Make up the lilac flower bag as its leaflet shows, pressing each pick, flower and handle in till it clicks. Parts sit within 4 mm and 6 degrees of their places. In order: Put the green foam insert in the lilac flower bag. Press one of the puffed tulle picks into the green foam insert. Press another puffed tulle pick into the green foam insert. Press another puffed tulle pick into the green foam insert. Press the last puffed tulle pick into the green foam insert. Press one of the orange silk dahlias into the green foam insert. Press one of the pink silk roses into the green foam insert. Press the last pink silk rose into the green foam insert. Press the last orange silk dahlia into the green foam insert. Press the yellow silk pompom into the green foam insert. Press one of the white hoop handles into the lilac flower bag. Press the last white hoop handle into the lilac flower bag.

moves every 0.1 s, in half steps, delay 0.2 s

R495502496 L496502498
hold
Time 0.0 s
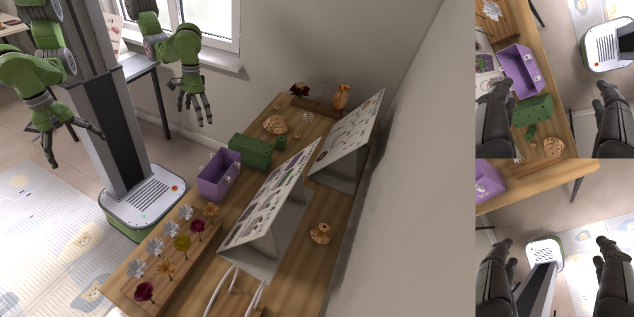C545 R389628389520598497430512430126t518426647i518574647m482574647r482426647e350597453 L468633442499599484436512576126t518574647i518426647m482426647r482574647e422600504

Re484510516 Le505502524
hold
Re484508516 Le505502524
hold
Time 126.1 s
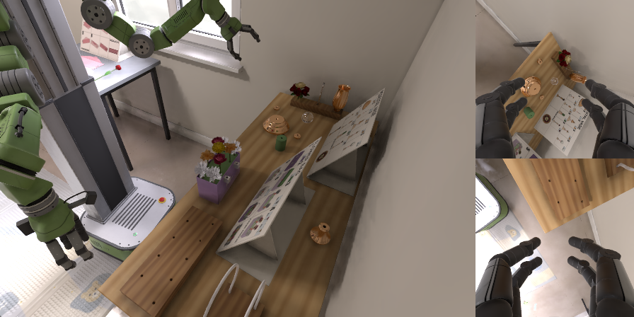C545 R416642317509599487557484420043t518471647i518530646m482529647r482470647e367585383 L518610541564574518571433521095t518556647i518445647m482445647r482555647e407596507

R500506496
R501506497
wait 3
Rt500497500i500502501m500503500r500498500
Rt500487503i500513503m500513503r500487503
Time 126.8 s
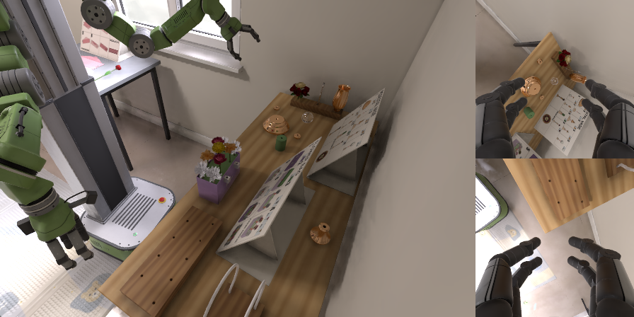C545 R417642317509599487557484420043t518471647i518530646m482529647r482470647e367585383 L518610541564574518571433521095t518556647i518445647m482445647r482555647e407596507

Rt500471503i500528503m500529503r500471503
Rt500465500i500536500m500536500r500464500
Rt500473498i500531497m500531497r500469497
Rt500485497
Rt500490498
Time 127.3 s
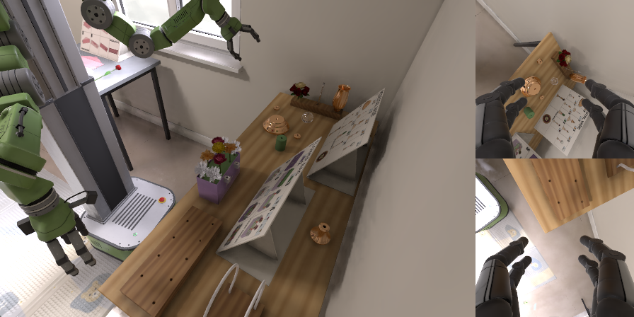C545 R417642317509599487557484420096t518443650i518555650m482556650r482444650e367585383 L518610541564574518571433521095t518556647i518445647m482445647r482555647e407596507

Ri500503499m500503499
Rt500498499
Ri500501500 B502497503
B507490512
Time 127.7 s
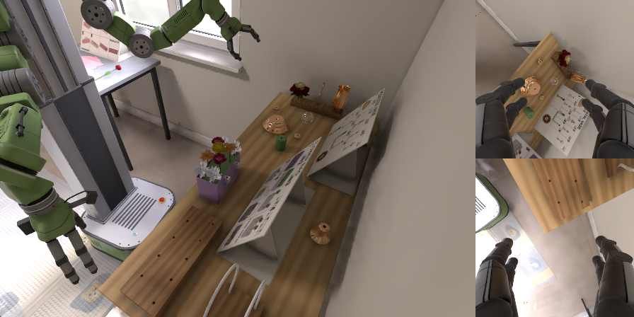C545 R417642317509599487557484420126t518424647i518573647m482573647r482427647e367585383 L518610541564574518571433521095t518556647i518445647m482445647r482555647e407596507

B514480524
B522470536
B529461547
B534455555
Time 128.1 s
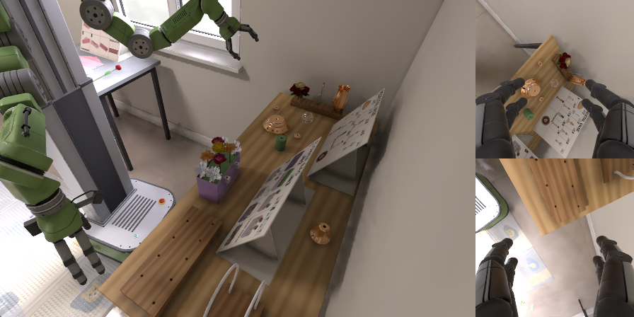C545 R423642316510599487560484422126t518426646i518574646m482574647r482426647e371585378 L516610543564574520570433524095t518556647i518445647m482445647r482555647e407596504

R509514489 B537452559
B538450560
R491486529 B537447563
R463466548 B534453557
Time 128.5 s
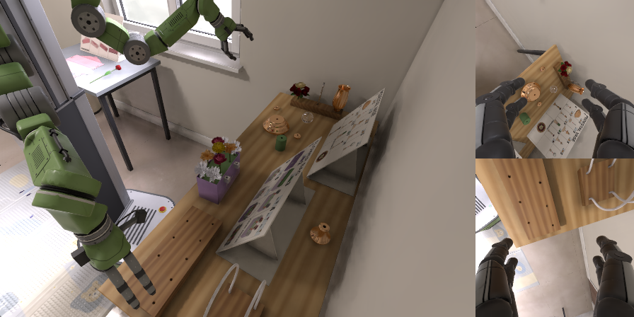C545 R454645302511599491572485432126t518426646i518574647m482574647r482426647e390585362 L512609541560574531567433533095t518556647i518445647m482445647r482555647e407596491

B530462548
L460506544 B523472538
B517481527
R480540507 L506506496 B510489515
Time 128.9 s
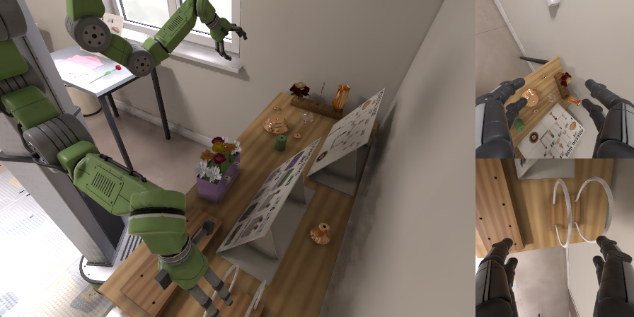C545 R490640297515598490582482446126t518426646i518574647m482574647r482426647e407585351 L502609543553574541560433544095t518556647i518445647m482445647r482556647e405597476

hold
hold
hold
hold
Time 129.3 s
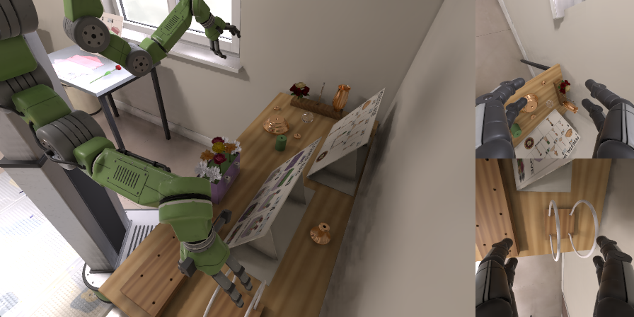C545 R498644301513599493586485450126t518426646i518574647m482574647r482426647e415586348 L499610546551574543557433548095t518556647i518445647m482445647r482556647e407597472

hold
R494504502
R498508498
hold
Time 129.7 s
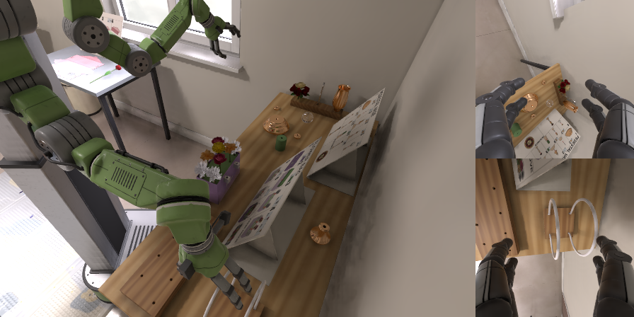C545 R496642302514599492585484450126t518426646i518574647m482574647r482426647e415585348 L497609547551574543557433548095t518556647i518445647m482445647r482556647e407597472

hold
hold
R494508502t500506500i500495500m500495500r500505500 L492498500
R498516502t500511500i500489500m500489500r500510500
